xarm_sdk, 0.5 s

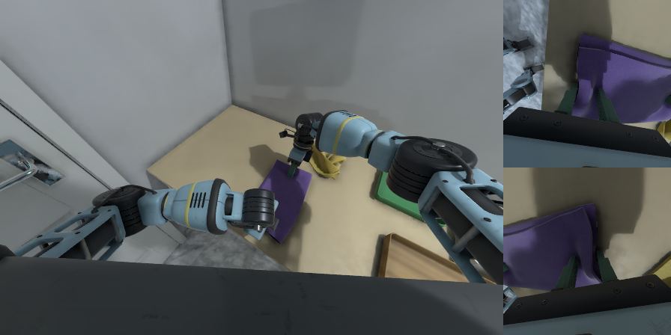R 589 -140 19, -21 11 -97, 86 -45 -24, 35. L 374 -26 20, 21 -11 -97, 86 -45 24, 35. Base. Head 3 52. Camera 172 4 562, 62 3 -78, 5 -100 0
right.set_servo_cartesian([589.1, -139.8, 19.4, -166.2, 0.0, 62.2])
right.set_gripper_position(272)
left.set_servo_cartesian([374.3, -25.8, 19.6, 166.1, -0.1, 62.1])
left.set_gripper_position(273)
base.move(0.0, 0.0, 0.0)
head.move(2.9, 51.6)

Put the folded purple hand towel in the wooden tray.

right.set_servo_cartesian([585.2, -137.2, 19.7, -161.4, 0.0, 62.2])
right.set_gripper_position(204)
left.set_servo_cartesian([379.8, -28.6, 19.0, 161.4, -0.2, 62.1])
left.set_gripper_position(206)
base.move(-0.1, 0.1, 0.0)
